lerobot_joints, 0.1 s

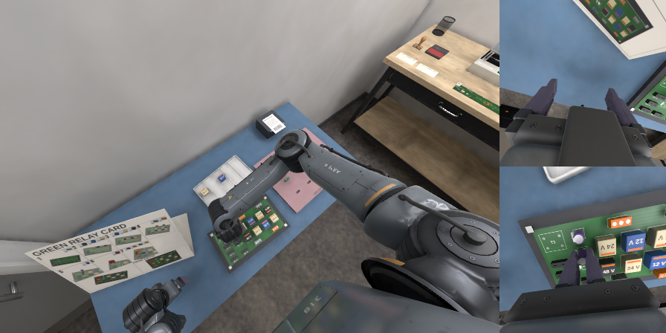R joints 62 14 -110 96 -66 -29 -6, 306 -33 907, 0 0 -100, -6 -100 0, 16. L joints -27 5 -5 124 14 -98 2, 276 250 960, 0 0 -100, 17 -99 0, 94. Torso joints 626. Base. Camera 209 -38 1738, 34 -27 -90, -61 -79 0
{"right_j1.pos": 62.1, "right_j2.pos": 13.7, "right_j3.pos": -110.1, "right_j4.pos": 95.7, "right_j5.pos": -65.5, "right_j6.pos": -29.3, "right_j7.pos": -6.3, "right_grip.pos": 17, "left_j1.pos": -26.7, "left_j2.pos": 4.6, "left_j3.pos": -4.7, "left_j4.pos": 124.5, "left_j5.pos": 14.2, "left_j6.pos": -97.7, "left_j7.pos": 1.7, "left_grip.pos": 100, "t1.pos": 626.0, "forward.pos": 0.0, "left.pos": 0.0, "turn_left.pos": 0.0}

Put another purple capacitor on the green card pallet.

{"right_j1.pos": 61.6, "right_j2.pos": 13.6, "right_j3.pos": -110.5, "right_j4.pos": 94.8, "right_j5.pos": -64.6, "right_j6.pos": -29.5, "right_j7.pos": -7.2, "right_grip.pos": 9, "left_j1.pos": -26.8, "left_j2.pos": 4.6, "left_j3.pos": -4.7, "left_j4.pos": 124.5, "left_j5.pos": 14.2, "left_j6.pos": -97.7, "left_j7.pos": 1.7, "left_grip.pos": 100, "t1.pos": 625.9, "forward.pos": -0.1, "left.pos": 0.1, "turn_left.pos": 0.0}
